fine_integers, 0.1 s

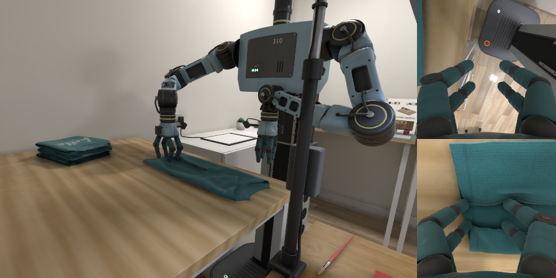R 382 -244 860, 0 0 -100, -7 100 0, 47, tips 18 -32 131, 19 31 131, -19 32 131, -19 -32 131. L 167 54 887, 0 0 -100, -94 -34 0, 35, tips 19 26 131, 19 -26 131, -19 -25 131, -19 25 131. Base. Camera 863 480 1114, -68 -71 -21, -73 69 4
38187,-24428,85975,1050,-31382,37,4710,1819,-3212,13098,1857,3118,13075,-1857,3157,13084,-1857,-3170,13111,16696,5435,88733,-25712,18039,3,3491,1855,2555,13088,1857,-2556,13098,-1857,-2533,13068,-1857,2549,13096,0,0,0

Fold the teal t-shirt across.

38174,-24397,85655,1051,-31380,32,4756,1819,-3229,13100,1857,3153,13079,-1857,3142,13087,-1857,-3204,13115,16686,5431,88735,-25714,18040,4,3465,1854,2561,13084,1857,-2566,13093,-1857,-2545,13065,-1857,2559,13090,-22,3,1
